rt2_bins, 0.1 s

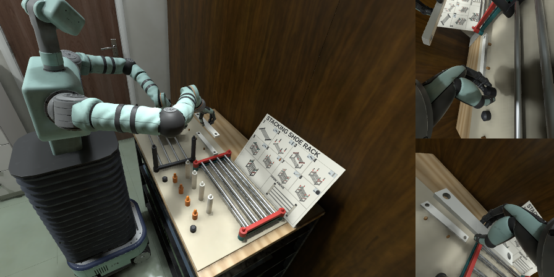R 584 -166 196, 1 0 -100, 100 -1 1, 21, tips 13 23 104, 20 57 105, 5 57 105. L 530 34 60, 20 20 -96, -70 71 0, 15, tips 13 -25 104, 21 -53 105, 5 -52 105. Base. Camera 120 -947 783, 42 68 -60, 88 -48 7

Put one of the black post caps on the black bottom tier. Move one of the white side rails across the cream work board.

0 114 115 128 128 128 128 238 128 128 128 128 128 128 128 128 128 115 122 129 128 128 121 253 128 128 128 128 128 128 128 128 128 128 128 128
